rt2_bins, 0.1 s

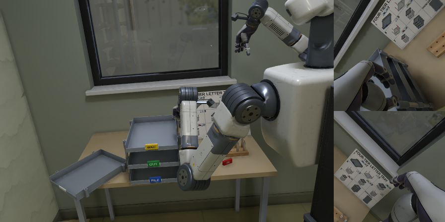R 608 -46 553, 0 0 -100, 100 0 0, 96, tips 15 -12 123, 21 106 124, 4 106 125, -13 107 122, -28 104 102. L 474 314 256, 6 19 -98, -98 20 -3, 23, tips 15 -28 124, 24 -65 125, 6 -66 125, -10 -41 65, -21 -39 59. Base. Camera -579 564 761, 92 -16 -36, -20 -98 -8

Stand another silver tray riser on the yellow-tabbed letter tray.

0 128 128 128 128 128 128 0 128 128 128 128 128 128 128 128 128 128 128 128 128 128 128 132 111 121 125 127 128 195 128 128 128 128 128 128 128 128 128 128 128 128 128 128 128 128 128 128
